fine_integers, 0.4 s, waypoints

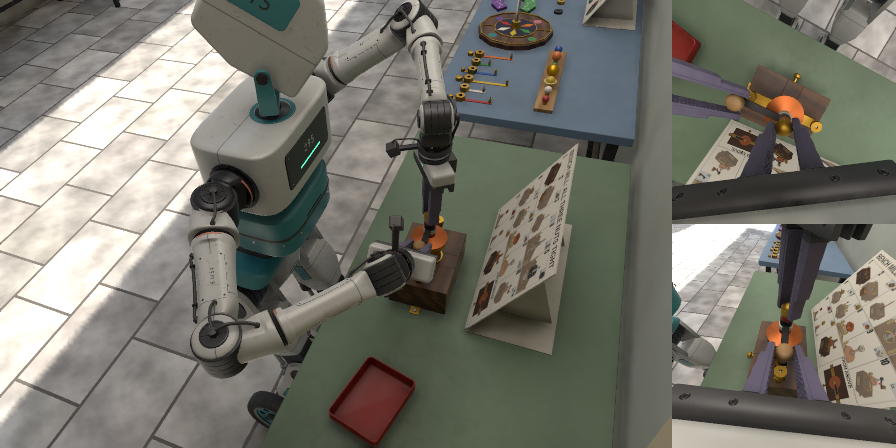R 429 -76 201, 0 82 -57, 100 0 0, 29. L 429 10 223, 0 0 -100, -57 82 1, 27. Base. Camera 650 -856 1093, -33 62 -71, 92 39 -8
42927,-7615,20109,-16449,-16383,-8556,2899,42944,961,22262,9283,-29978,-84,2685,0,0,0

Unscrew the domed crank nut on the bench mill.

42930,-7604,20087,-16448,-16382,-8555,2896,42954,1001,22269,19571,-24521,5,4184,0,2,2
